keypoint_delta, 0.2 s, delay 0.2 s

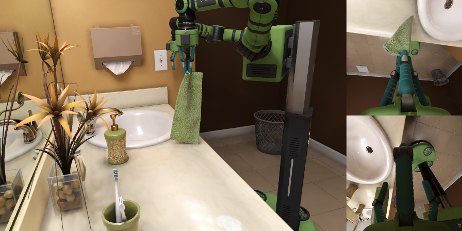R 20 218 1453, 0 100 0, 49 0 87, 102. L 48 161 1014, 0 100 0, -78 0 62, 8. Camera 1272, -1 32 95, 100 4 0

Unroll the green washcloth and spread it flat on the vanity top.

R500500500 L520509486501500494499500507
